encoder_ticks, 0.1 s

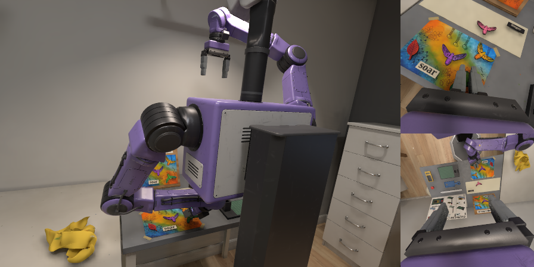R joints 154 19 75 80 95 140 -171, 355 -48 643, 0 0 -100, 0 100 0, 94. L joints 29 25 80 117 -145 -136 -19, 300 53 38, 67 21 -72, 30 -95 0, 13. Torso joints 835. Base. Camera -390 379 560, 87 -45 -21, -44 -89 8
3801,2268,2906,2958,3123,3638,102,94,2383,2328,2960,3379,400,505,1837,13,835,0,0,2048

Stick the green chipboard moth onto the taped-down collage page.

3801,2268,2905,2957,3123,3639,101,94,2409,2325,2923,3353,394,542,1849,7,835,0,0,2048
